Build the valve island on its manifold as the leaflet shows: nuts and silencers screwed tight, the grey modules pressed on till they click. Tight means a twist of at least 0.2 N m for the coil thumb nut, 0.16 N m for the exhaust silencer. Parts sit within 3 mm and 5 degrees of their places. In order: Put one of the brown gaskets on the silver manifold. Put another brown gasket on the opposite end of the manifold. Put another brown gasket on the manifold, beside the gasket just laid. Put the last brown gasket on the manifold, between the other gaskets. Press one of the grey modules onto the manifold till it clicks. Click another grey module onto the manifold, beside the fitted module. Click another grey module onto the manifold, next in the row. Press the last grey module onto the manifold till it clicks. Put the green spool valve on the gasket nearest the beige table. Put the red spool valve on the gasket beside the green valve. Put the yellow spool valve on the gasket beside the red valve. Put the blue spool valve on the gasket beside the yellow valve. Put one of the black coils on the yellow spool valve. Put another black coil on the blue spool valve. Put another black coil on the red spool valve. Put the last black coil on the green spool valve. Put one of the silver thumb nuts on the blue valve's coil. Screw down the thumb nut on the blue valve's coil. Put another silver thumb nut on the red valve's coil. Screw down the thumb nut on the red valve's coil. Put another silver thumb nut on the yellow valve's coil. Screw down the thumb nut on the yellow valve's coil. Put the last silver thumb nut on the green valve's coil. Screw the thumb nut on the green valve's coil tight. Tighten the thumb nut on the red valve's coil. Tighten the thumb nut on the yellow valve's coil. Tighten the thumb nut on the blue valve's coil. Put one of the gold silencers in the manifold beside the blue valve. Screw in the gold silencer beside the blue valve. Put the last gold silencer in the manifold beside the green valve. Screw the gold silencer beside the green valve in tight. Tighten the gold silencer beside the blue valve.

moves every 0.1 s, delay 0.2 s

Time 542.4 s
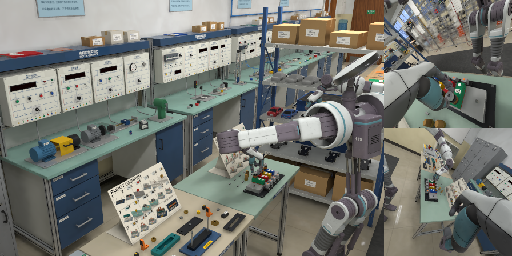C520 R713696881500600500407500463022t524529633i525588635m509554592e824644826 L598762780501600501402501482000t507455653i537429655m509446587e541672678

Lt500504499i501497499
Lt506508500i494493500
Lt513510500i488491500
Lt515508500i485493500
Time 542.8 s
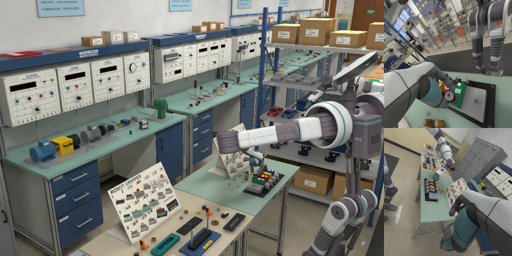C520 R713696881500600500407500463022t524529633i525588635m509554592e824644826 L597762780501600501402501482001t504458653i540427654m509446587e541672678

Lt512502500i490499500
Lt506494499i495507499
Lt503486497i500515497
Lt502483496i501516496
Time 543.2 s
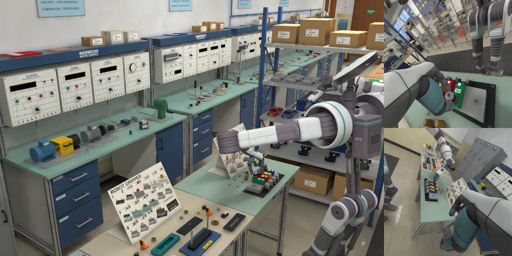C520 R713695881500600500407500463022t524529633i525588635m509554592e824644826 L597762780501600501402501482013t520466653i525419655m509446587e541672678

Lt499484496i503516496
Lt498484496
Lt498484496i505516495
Lt498483496
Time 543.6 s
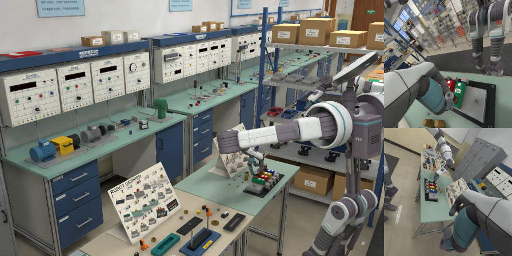C520 R713696881500600500407500463022t524529633i525588635m509554592e824644826 L597762780501600501402501482008t520463653i524423655m509446587e541672678

Lt498482497i504517495
Lt500481497i503517495
Lt502481497i503518495
Lt504482497i501518495
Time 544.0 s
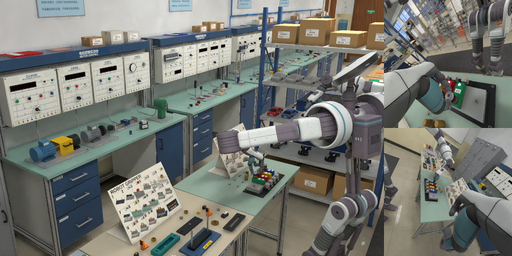C520 R713696881500600500407500463022t524529633i525588635m509554592e824644826 L598762780501600501402501482005t513460653i530424655m509446587e541672678

Lt505484498
Lt497501501i502502500
Lt496504501i504499500
Lt497505500i502497499
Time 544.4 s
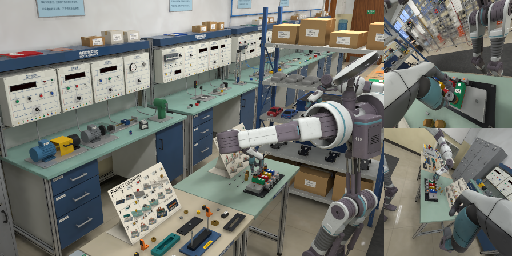C520 R713696881500600500407500463022t524529633i525588635m509554592e824644826 L598762780501600501402501482000t506453653i539430655m509446587e541672678

Lt503507500i497494500
Lt510509500i490491500
Lt515509500i485492500
Lt513505500i487496500
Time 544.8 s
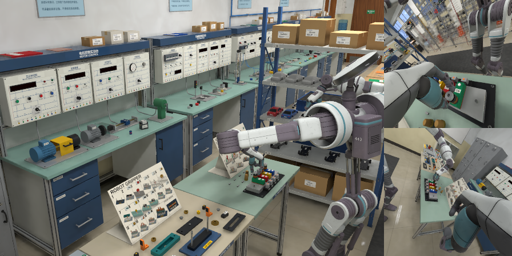C520 R713696881500600500407500463022t524529633i525588635m509554592e824644826 L597762780501600501402501482002t504458653i540426655m509446587e541672678

Lt508498499i493504499
Lt505489498i499512498
Lt503484496i501517496
Lt499484497i502516496
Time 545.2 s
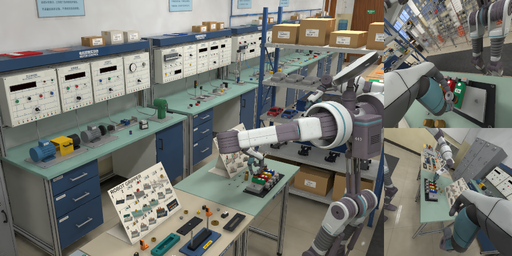C520 R713696881500600500407500463022t524529633i525588635m509554592e824644826 L597762780501600501402501482012t520465653i524420655m509446587e541672678

Li503516495
Lt498484496i504516495
Lt498483496i505516495
Lt499482496i505517495
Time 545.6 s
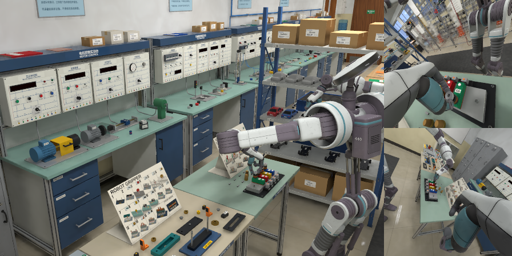C520 R713696881500600500407500463022t524529633i525588635m509554592e824644826 L598762780501600501402501482008t519463653i524423655m509446587e541672678

Lt499482497i504517495
Lt501482497i503518495
Lt503482498i501518495
Li499518495
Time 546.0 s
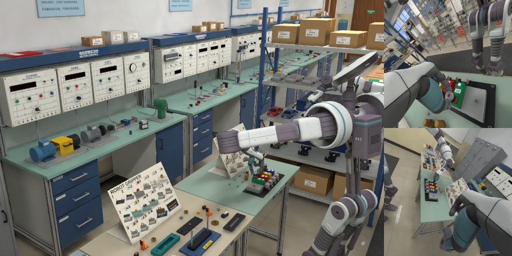C520 R713696881500600500407500463022t524529633i525588635m509554592e824644826 L598762780501600501402501482003t512459653i532425655m509446587e541672678

Lt497499500i502503499
Lt496503500i504500499
Lt496504500i503498499
Lt500506500i499496500
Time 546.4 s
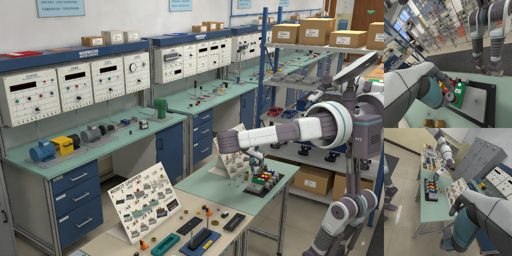C520 R713696881500600500407500463022t524529633i525588635m509554592e824644826 L598762780501600501402501482000t506454653i539429655m509446587e541672678

Lt508509500i493492500
Lt514510500i487492500
Lt515507500i486494500
Lt510501500i490500500
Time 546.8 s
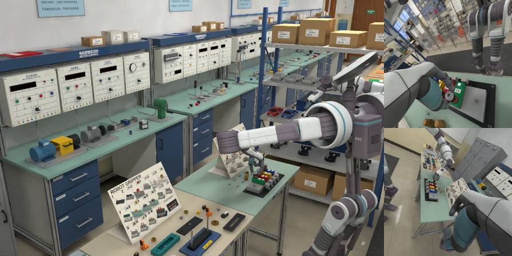C520 R713696881500600500407500463022t524529633i525588635m509554592e824644826 L597762780501600501402501482005t506460653i538424655m509446587e541672678

Lt506491499i497509499
L500501500t503484497i500516497
Lt499484497i502517496
hold
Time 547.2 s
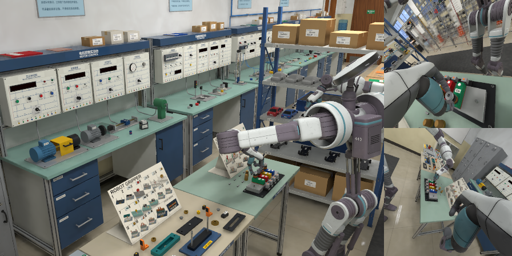C520 R713696881500600500407500463022t524529633i525588635m509554592e824644826 L597762780501600501402501482010t521464653i524421655m509446587e541672678

Lt499484496i504516495
Lt498483496i504516495
Lt498482496i505516495
Lt499482497i505517495
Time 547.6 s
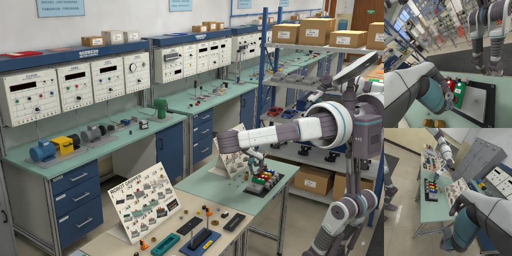C520 R713696881500600500407500463022t524529633i525588635m509554592e824644826 L598762780501600501402501482008t519463653i525423655m509446587e541672678

Lt500481497i503518495
Lt502482497i501518495
Lt504483498i499518495
Lt498498500i504504499
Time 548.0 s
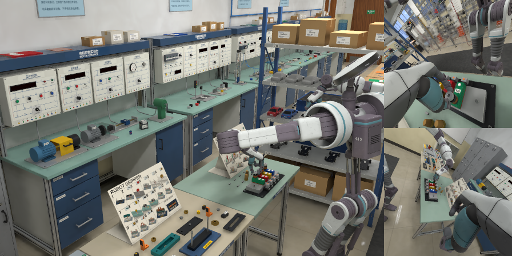C520 R713696881500600500407500463022t524529633i525588635m509554592e824644826 L598762780501600501402501482002t510458653i533426655m509446587e541672678

Lt497501500i504501499
Lt496503500i504499499
Lt498504501i501498500
Lt504508500i495494500
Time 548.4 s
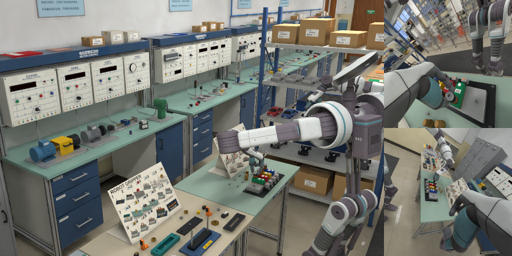C520 R713696881500600500407500463022t524529633i525588635m509554592e824644826 L598762780501600501402501482000t505455653i539428655m509446587e541672678

Lt512509500i489492500
Lt516508500i486492500
Lt513504500i489497500
Lt507495499i494505499
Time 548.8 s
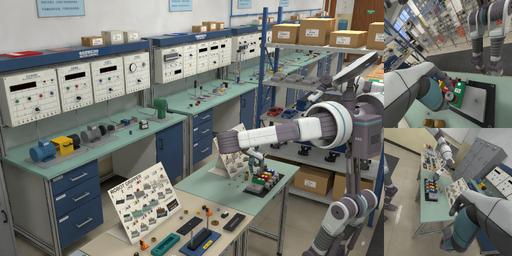C520 R713695881500600500407500463022t524529633i525588635m509554592e824644826 L597762780501600501402501482008t509462653i535423655m509446587e541672678

Lt504487497i499514497
Lt502483496i501516496
Lt498484496i502516496
Li503515496
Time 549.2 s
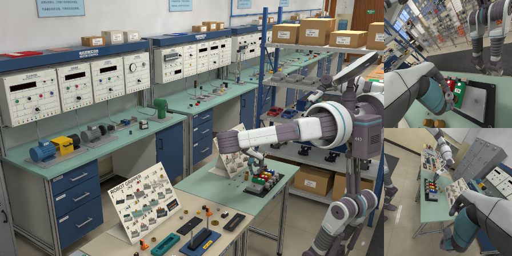C520 R713696881500600500407500463022t524529633i525588635m509554592e824644826 L597762780501600501402501482009t521464653i524422654m509446587e541672678

Lt498484496i504516495
Lt498483496i505516495
Lt498482497i504517495
Lt499481497i504517495
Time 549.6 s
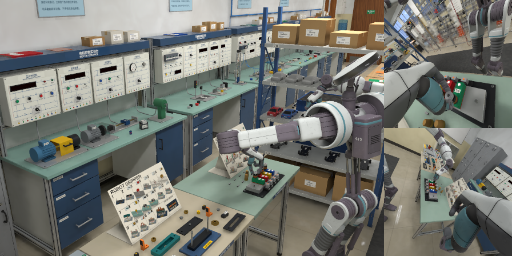C520 R713695881500600500407500463022t524529633i525588635m509554592e824644826 L598762780501600501402501482008t518463653i526423655m509446587e541672678

Lt500481497i502518495
Lt502481497i501518495
Li498518495
Lt497499500i502502500
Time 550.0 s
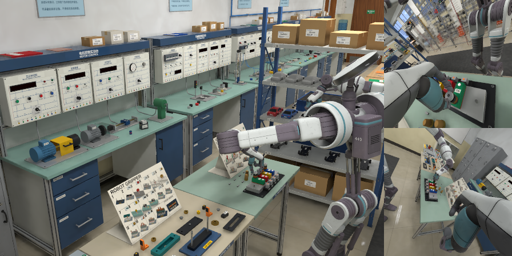C520 R713695881500600500407500463022t524529633i525588635m509554592e824644826 L598762780501600501402501482002t510458653i535426655m509446587e541672678

Lt495503501i503499500
Lt497504500i503498499
Lt502506500i499495499
Lt509509500i491492500
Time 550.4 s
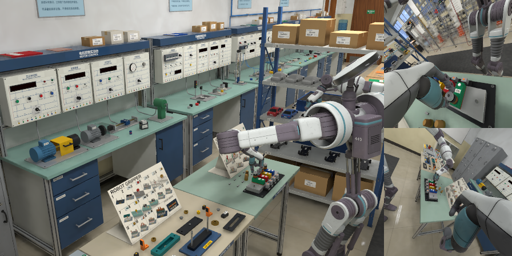C520 R713696881500600500407500463022t524529633i525588635m509554592e824644826 L598762780501600501402501482000t505456653i540428655m509446587e541672678

Lt515509500i486492500
Lt514507500i486494500
Lt509499499i492502499
Lt505490498i498511498
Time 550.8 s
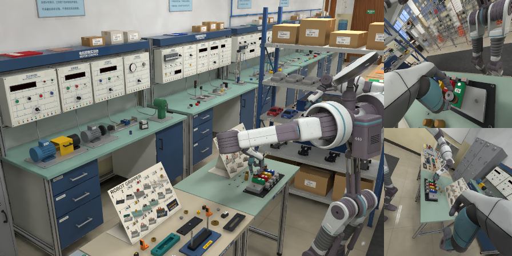C520 R713696881500600500407500463022t524529633i525588635m509554592e824644826 L597762780501600501402501482011t512464654i532421655m509446587e541672678

Lt503483497i501516497
Lt499484496i502516496
hold
Lt498484496i503516495
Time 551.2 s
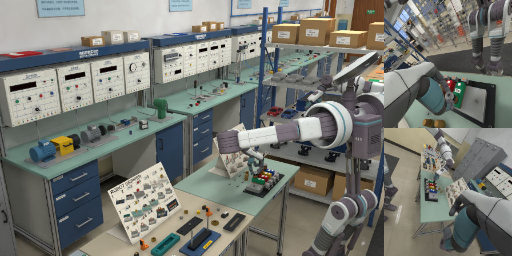C520 R713696881500600500407500463022t524529633i525588635m509554592e824644826 L597762780501600501402501482008t521463653i524423655m509446587e541672678

Lt498483496i505516495
Lt497482496i505517495
Lt498482496i504517495
Lt500481497i503518495
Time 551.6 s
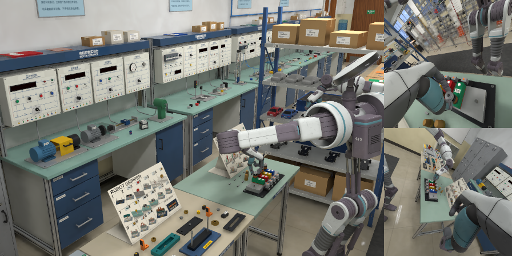C520 R713696881500600500407500463022t524529633i525588635m509554592e824644826 L597762780501600501402501482007t517462653i528423655m509446587e541672678

Lt502481497i501518495
Li499518495
Lt497498501i502503500
Lt496502501i504501500
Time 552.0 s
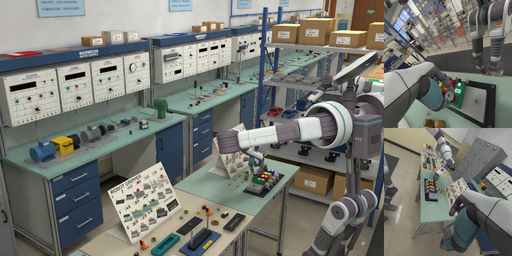C520 R713696881500600500407500463022t524529633i525588635m509554592e824644826 L598762780501600501402501482000t508455653i536428655m509446587e541672678

Lt496503500i504499499
Lt499504499i501497499
Lt506508500i495493500
Lt513510500i488491500
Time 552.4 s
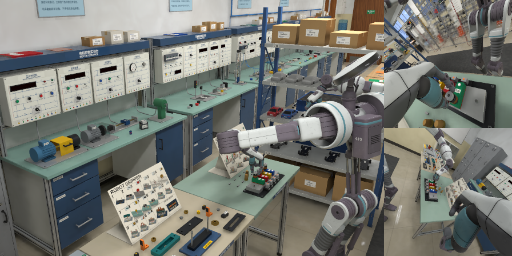C520 R713696881500600500407500463022t524529633i525588635m509554592e824644826 L597762780501600501402501482000t503457653i541428655m509446587e541672678

Lt516508500i485493500
Lt511502500i489499500
Lt506493499i495508499
Lt503486497i500515497
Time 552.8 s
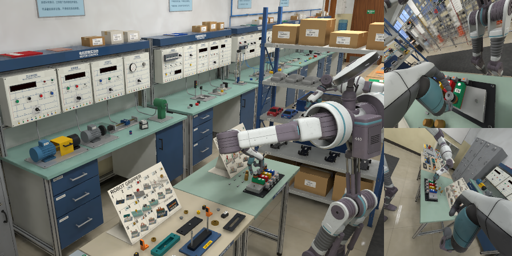C520 R713696881500600500407500463022t524529633i525588635m509554592e824644826 L597762780501600501402501482014t518466653i527419655m509446587e541672678

Lt503483496i502516496
Lt499485497i503516496
Lt498484496
Lt497484496i503516495
Lt498483496i504516495
